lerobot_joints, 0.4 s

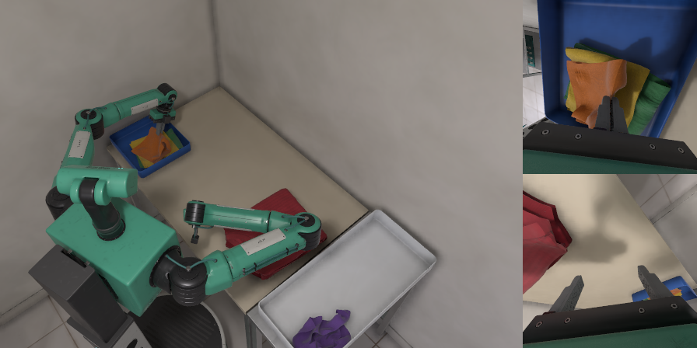R joints 82 31 -98 143 -133 82 -101, 384 -28 134, 40 30 -86, -60 80 0, 90. L joints 85 40 -98 54 -88 101 -93, 672 444 78, -37 12 -92, 88 -29 -39, 3. Torso joints 640. Base. Camera -252 -698 1543, 52 33 -79, 53 -85 0
{"right_j1.pos": 82.3, "right_j2.pos": 31.2, "right_j3.pos": -97.7, "right_j4.pos": 143.1, "right_j5.pos": -133.1, "right_j6.pos": 81.7, "right_j7.pos": -101.4, "right_grip.pos": 82, "left_j1.pos": 84.5, "left_j2.pos": 39.8, "left_j3.pos": -97.8, "left_j4.pos": 54.4, "left_j5.pos": -88.1, "left_j6.pos": 100.9, "left_j7.pos": -93.5, "left_grip.pos": 2, "t1.pos": 640.3, "forward.pos": 0.0, "left.pos": 0.0, "turn_left.pos": 0.0}

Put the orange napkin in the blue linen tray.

{"right_j1.pos": 82.3, "right_j2.pos": 31.2, "right_j3.pos": -97.7, "right_j4.pos": 143.1, "right_j5.pos": -133.1, "right_j6.pos": 81.7, "right_j7.pos": -101.4, "right_grip.pos": 82, "left_j1.pos": 83.1, "left_j2.pos": 35.2, "left_j3.pos": -98.3, "left_j4.pos": 46.4, "left_j5.pos": -88.5, "left_j6.pos": 100.9, "left_j7.pos": -96.9, "left_grip.pos": 4, "t1.pos": 640.3, "forward.pos": 0.0, "left.pos": 0.0, "turn_left.pos": 0.0}
